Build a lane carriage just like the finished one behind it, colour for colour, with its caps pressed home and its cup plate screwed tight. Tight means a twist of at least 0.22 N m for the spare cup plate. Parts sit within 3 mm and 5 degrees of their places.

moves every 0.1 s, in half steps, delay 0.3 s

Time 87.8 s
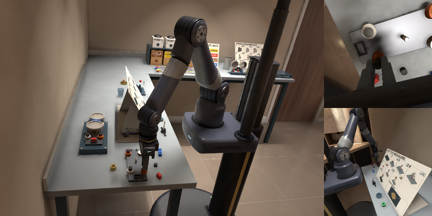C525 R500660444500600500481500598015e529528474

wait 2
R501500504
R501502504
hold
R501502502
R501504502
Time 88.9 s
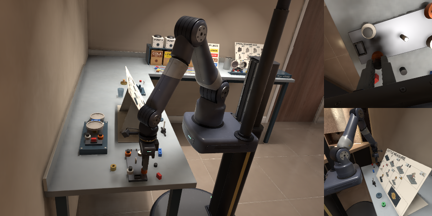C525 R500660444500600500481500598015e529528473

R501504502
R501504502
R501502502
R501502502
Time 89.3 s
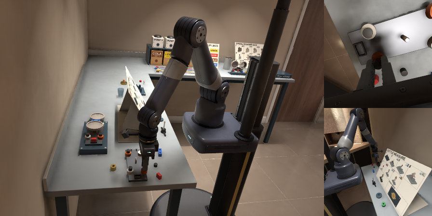C525 R500661444500600500481500598015e529528473

R501502504
R501502504
R501504502
R501504502
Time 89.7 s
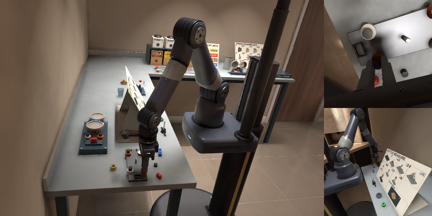C525 R500662444500600500481500598015e529529473

R501506502
hold
R501508502
R501508502
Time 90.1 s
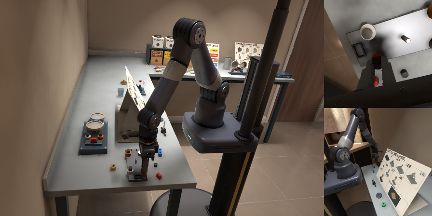C525 R500663445500600500481500598015e528529472

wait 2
R501506502
R501504502
R501502502
R501500502
R501498502
hold
R501496504
hold
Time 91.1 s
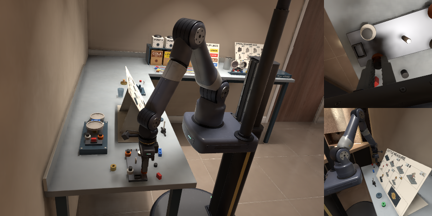C525 R500663444500600500481500598015e528530472

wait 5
R501498502
hold
hold
hold
R501498502500500500517
hold
hold
hold
R501498502
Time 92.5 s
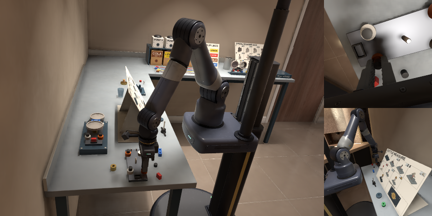C525 R500663444500600500481500598018e528529472

R501492504
R501484504
R501476502
R501472502
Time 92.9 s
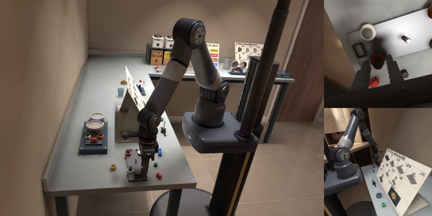C525 R500663444500600500481500598032e528529472

R501476502
R501484502
hold
hold
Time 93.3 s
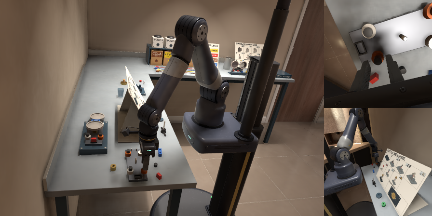C525 R500658445500600500481500598032e530527475

R505498509
R510496515
R521496528
R532496539
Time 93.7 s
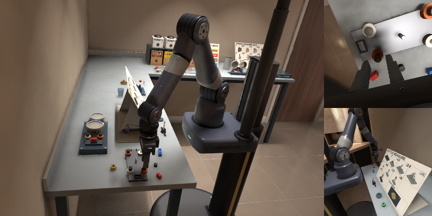C525 R500657445500600500481500598032e531525475

R539498547
R540502551
R530520540
R520538525
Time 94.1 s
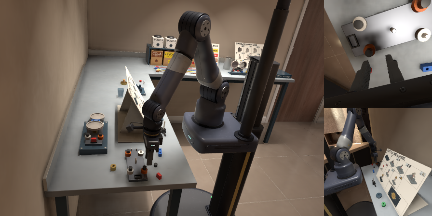C525 R503656449500600500481500598032e533523478

R509544512
R501540504
R501530502
R501524504
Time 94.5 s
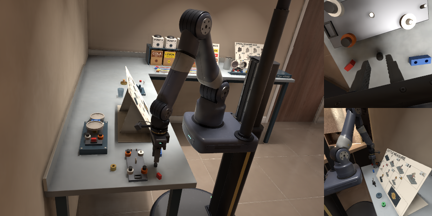C525 R511660458500600500481500598032e533523479

R501516502
R501510502
hold
hold
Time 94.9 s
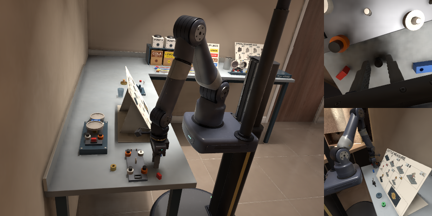C525 R511667459500600500481500598032e528528475

R501498502498500501468
hold
R501498502500500500500
hold
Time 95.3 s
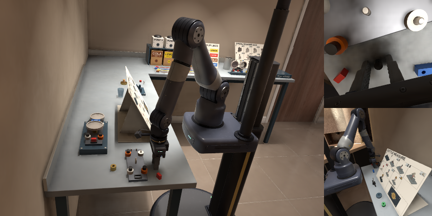C525 R511669459500600500481500598032e527529474

hold
hold
hold
R501500502
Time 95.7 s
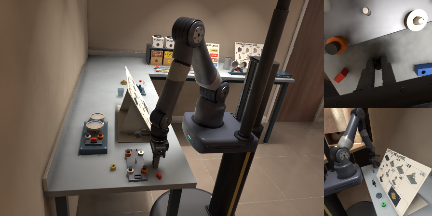C525 R511669459500600500481500598015e528529474

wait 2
R501492502
R501484502
R501472502
R500462504
R493448509
R485446516
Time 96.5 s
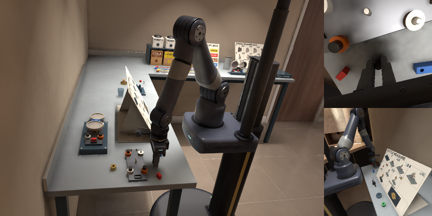C525 R511667459500600500481500598015e528528475

R469462531
R453482541
R450494542
R455500538
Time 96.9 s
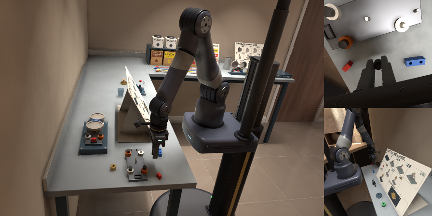C525 R509658460500600499481501598015e534521482

R461502534
R470506528
R479510518
R489516511
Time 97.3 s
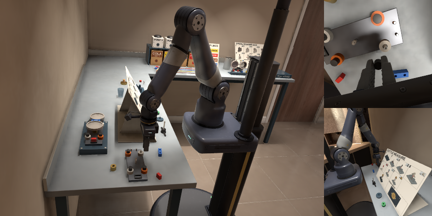C525 R498656470500600499481501598015e530520489

R496514506
R499508503
hold
R502500499
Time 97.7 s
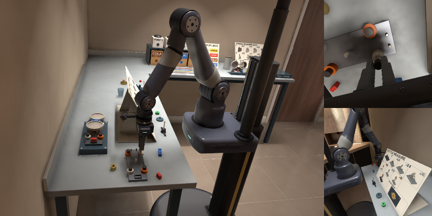C525 R494658473500600500481500598015e525522490

hold
hold
hold
R501500502
